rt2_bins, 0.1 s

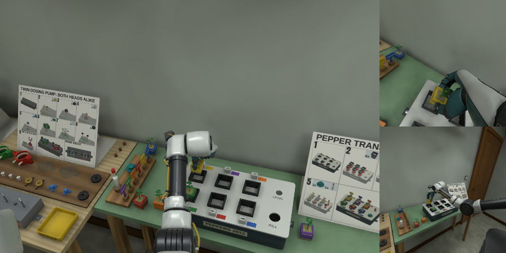R 706 -220 162, 5 17 -98, 95 -30 0, 34, tips 15 22 124, 24 70 125, 6 71 125, -10 43 56, -22 42 50. Base. Camera -128 -264 997, 78 6 -63, 3 -100 -6

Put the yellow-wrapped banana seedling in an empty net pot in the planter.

0 128 128 128 128 128 128 205 128 128 128 128 128 128 128 128 128 128 128 128 128 128 128 128 128 128
